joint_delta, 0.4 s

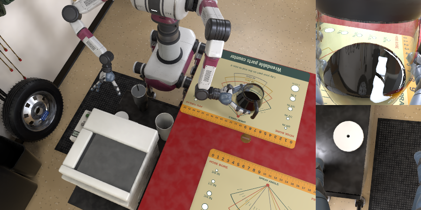R joints 81 48 62 109 24 48 -4, 548 -220 209, 52 9 -85, 17 -99 0, 126, tips 0 -76 145, 23 101 130, 0 74 147, -23 101 130. L joints 129 25 0 96 80 90 64, 476 614 504, -22 97 -15, 98 21 -2, 124, tips 0 67 146, 23 -69 148, 0 -75 146, -23 -70 146. Torso joints 190. Camera 1240 551 1810, -40 -24 -89, -38 92 -8

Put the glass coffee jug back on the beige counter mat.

R500500500499500499500500t500500500i500502498m500500500r500501499 L418569485285556494393485t500475503i500511503m500515505r500516504
